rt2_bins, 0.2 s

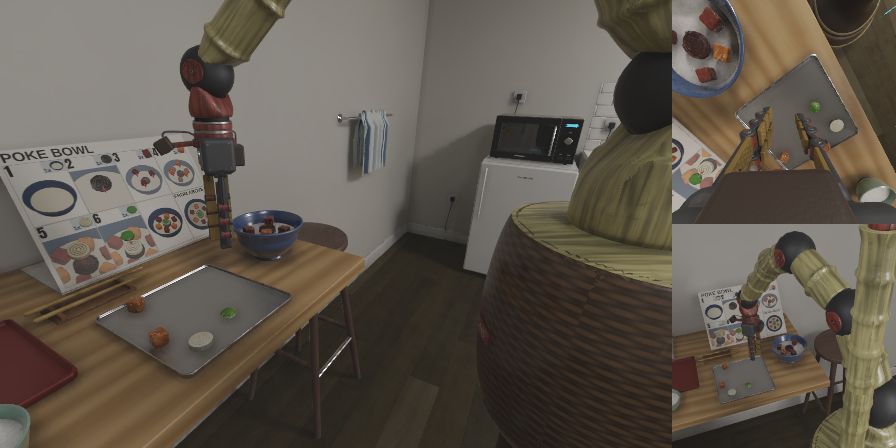R 677 -69 993, 0 0 -100, -56 83 0, 37. Base. Camera 391 498 1242, 12 -93 -35, -99 -13 2

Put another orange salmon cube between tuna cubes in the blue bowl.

0 137 164 125 127 128 148 183 128 128 128
